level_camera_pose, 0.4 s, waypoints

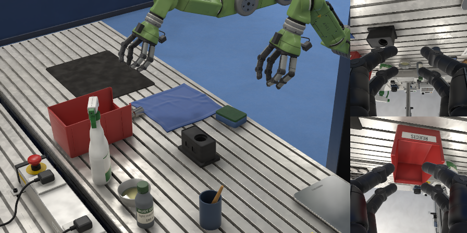R -177 842 1721, -51 79 -36, 66 8 -75, 39, tips 18 -28 146, 18 28 147, -18 28 147, -18 -28 147. L 245 768 1439, -39 90 -19, 43 0 -90, 33, tips 18 25 147, 18 -24 146, -18 -24 146, -18 24 146. Camera 1055, -2 52 85, 100 3 0
R456710680449579464566508425039t500500500i500500500m500500500r500500500 L561692610461590481543500410033t500500500i500500500m500500500r500500500

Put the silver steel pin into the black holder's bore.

R456736680449578464566508425040 L561718610461590481543500410033t500500499
